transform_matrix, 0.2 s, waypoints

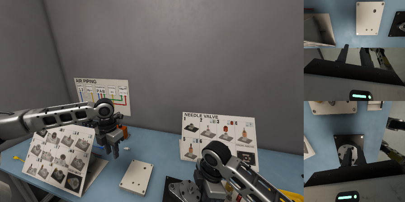R 430 -3 106, 5 1 -100, -90 -43 -5, 17. L 328 357 213, 0 0 -100, 0 -100 0, 35. Base. Camera 121 46 563, 82 47 -33, 49 -87 0
right matrix: 0.425 -0.904 0.052 0.430 -0.905 -0.425 0.009 -0.003 0.014 -0.051 -0.999 0.106; gripper: 0.017
left matrix: 1.000 0.000 0.001 0.328 0.000 -1.000 -0.005 0.357 0.001 0.005 -1.000 0.213; gripper: 0.035
base: 0.000 0.000 0.000

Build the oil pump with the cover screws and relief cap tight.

right matrix: 0.933 -0.320 0.168 0.411 -0.330 -0.943 0.039 -0.048 0.146 -0.092 -0.985 0.100
left matrix: 1.000 -0.006 -0.004 0.328 -0.006 -1.000 -0.002 0.357 -0.004 0.002 -1.000 0.213
